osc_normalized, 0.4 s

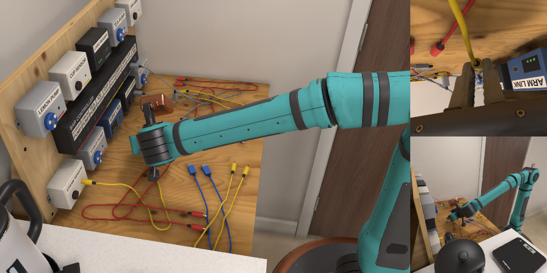R 567 -388 51, 9 -80 -60, 99 12 -1, 11. Camera 555 428 738, -13 -75 -65, -98 18 -1

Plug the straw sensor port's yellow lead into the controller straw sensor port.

[0.003, -0.137, 0.144, 0.014, 0.004, 0.373, 1.00]
